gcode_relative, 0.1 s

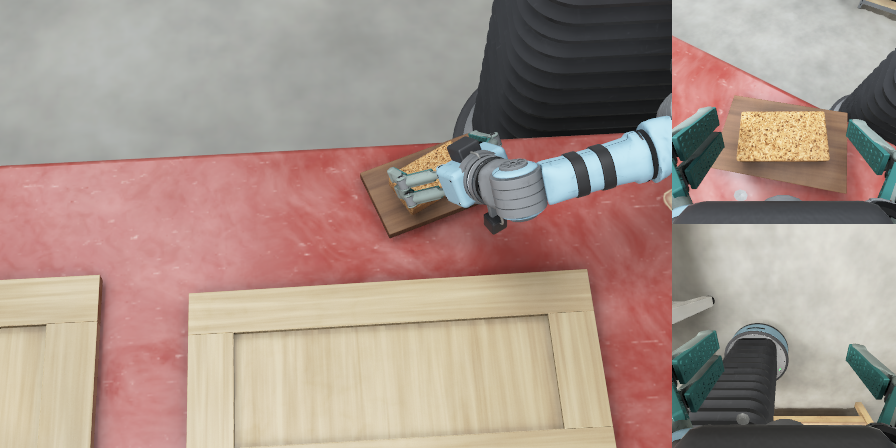R 552 -212 1026, 0 0 -100, 0 -100 0, 120. L 374 427 982, 35 -61 -71, -87 -49 0, 120. Camera 518 1169 2298, 0 -44 -90, -100 5 -2

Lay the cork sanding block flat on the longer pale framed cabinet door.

T2 G91 G1 X0.4 Y0.2 Z-0.1
